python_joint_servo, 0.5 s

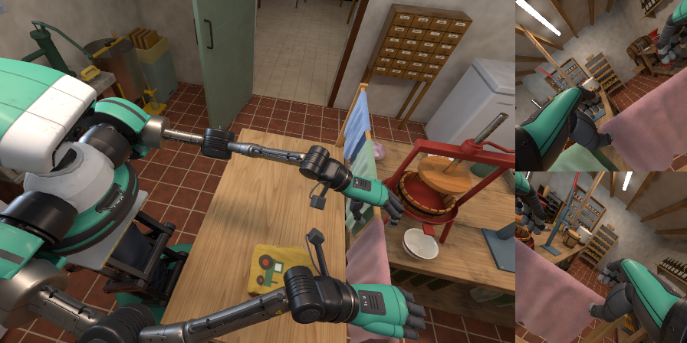R joints 86 15 -52 51 37 -49 26, 784 -112 1214, 49 11 -87, 86 9 50, 50, tips 15 14 124, 21 79 125, 4 79 125, -13 79 122, -28 82 109. L joints 84 9 -44 49 29 -51 25, 784 83 1215, 49 -11 -86, -86 9 -50, 50, tips 15 -14 124, 21 -79 125, 4 -79 125, -13 -80 121, -28 -81 109. Torso joints 316. Base. Camera 534 -268 1732, -11 64 -76, 97 22 5
right.servo_j([1.500, 0.266, -0.900, 0.891, 0.648, -0.856, 0.449])
right.gripper.move(0.050)
right.move_thumb(0.015, 0.014, 0.124)
right.move_index(0.021, 0.079, 0.125)
right.move_middle(0.004, 0.079, 0.125)
right.move_ring(-0.013, 0.079, 0.122)
right.move_little(-0.028, 0.082, 0.109)
left.servo_j([1.462, 0.160, -0.767, 0.859, 0.502, -0.886, 0.430])
left.gripper.move(0.050)
left.move_thumb(0.015, -0.014, 0.124)
left.move_index(0.021, -0.079, 0.125)
left.move_middle(0.004, -0.079, 0.125)
left.move_ring(-0.013, -0.080, 0.121)
left.move_little(-0.028, -0.081, 0.109)
torso.move(0.316)
base.move(0.000, 0.000, 0.000)

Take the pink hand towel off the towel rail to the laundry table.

right.servo_j([1.492, 0.236, -0.898, 0.800, 0.657, -0.788, 0.408])
right.move_thumb(0.015, 0.015, 0.124)
right.move_little(-0.028, 0.081, 0.109)
left.servo_j([1.461, 0.124, -0.769, 0.761, 0.499, -0.811, 0.407])
left.move_thumb(0.015, -0.015, 0.124)
left.move_ring(-0.013, -0.079, 0.121)
